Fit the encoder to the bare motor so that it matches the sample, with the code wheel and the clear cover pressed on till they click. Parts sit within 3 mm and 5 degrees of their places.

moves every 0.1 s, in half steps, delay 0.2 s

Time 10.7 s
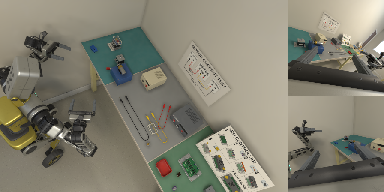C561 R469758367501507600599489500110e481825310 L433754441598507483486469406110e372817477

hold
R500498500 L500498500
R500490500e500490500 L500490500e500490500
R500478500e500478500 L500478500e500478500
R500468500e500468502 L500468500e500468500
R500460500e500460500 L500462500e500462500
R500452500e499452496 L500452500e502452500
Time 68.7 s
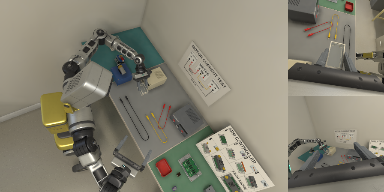C561 R539701295551507586586489450110e521768241 L558782413528576441412496453045e474737473

L453502602499498502500e436510518
L453506602499498504500e441504512
L453508602e447506509
L455506602500498502500
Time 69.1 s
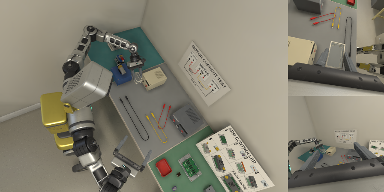C561 R539701295551507586586489450110e521769241 L548783435528576441413494451045e460739477

L455508602
L455512600501498504500
L453516600
L455520600
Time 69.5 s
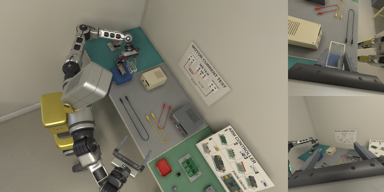C561 R539701295551507586586489450110e521768240 L539784454528576442413493450045e452740478

L456526597500498502500
L459532593
L465536577
L473538558502500501500
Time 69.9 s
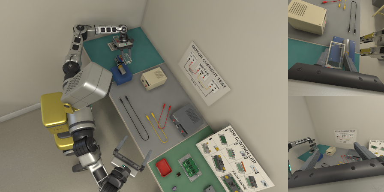C561 R539701295551507586586489450110e521768240 L528789478527577442414492449045e448742478

L482532537
L491522521
L496512509
hold
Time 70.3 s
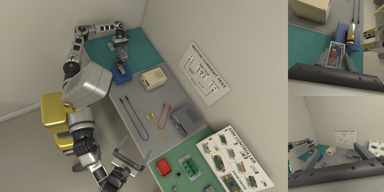C561 R539701295551507586586489450110e521768240 L523795488526577442414491449045e450744478

hold
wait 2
L500506502500498500500
L500514502
L500518500
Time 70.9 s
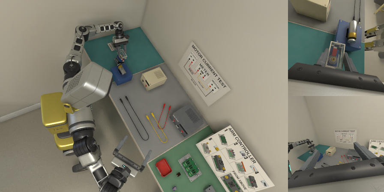C561 R539701295551507586586489450110e521768240 L522797489526578443414492449045e450744478

L502518500
L502518500
L500516500
L500514500
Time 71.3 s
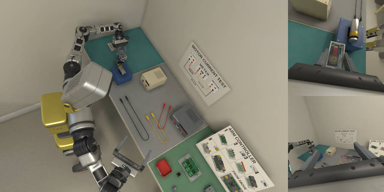C561 R539701295551507586586489450110e521768240 L522801490527578443415491448045e451745478

L500512502
L502510500
L500506500
L496504501
